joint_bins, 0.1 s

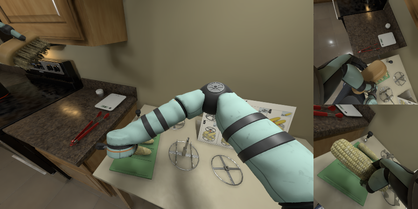R joints 104 18 -92 106 -139 99 -75, 369 84 994, -15 16 -98, 92 -33 -19, 2, tips 13 33 100, 20 50 103, 4 44 100. L joints 113 88 -57 89 -114 136 -97, 421 291 1407, 28 -78 -56, -19 -62 76, 37, tips 12 -13 104, 17 -62 105, 3 -63 106. Torso joints 302. Base. Camera 119 -5 1446, 80 -7 -60, -8 -100 1

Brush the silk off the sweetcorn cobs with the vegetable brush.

129 120 119 124 125 129 127 0 129 128 128 128 128 128 128 128 128 136 127 117 134 118 133 111 69 128 128 128 128 128 128 128 128 128 128 128 128 128
